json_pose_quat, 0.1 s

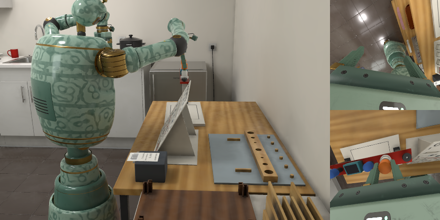R 606 -139 315, 14 -15 -98, -73 -68 0, 31. L 394 295 369, 0 0 -100, 0 -100 0, 110. Base. Camera -767 -1352 609, 68 68 -28, 70 -71 -2
{"right": {"position": [0.606, -0.139, 0.315], "rotation": [0.042, 0.912, -0.396, 0.095], "gripper": 0.031}, "left": {"position": [0.394, 0.295, 0.369], "rotation": [0.002, 1.000, 0.000, 0.000], "gripper": 0.110}, "base": [0.000, 0.000, 0.000]}

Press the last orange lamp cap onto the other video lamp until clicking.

{"right": {"position": [0.606, -0.138, 0.310], "gripper": 0.000}}
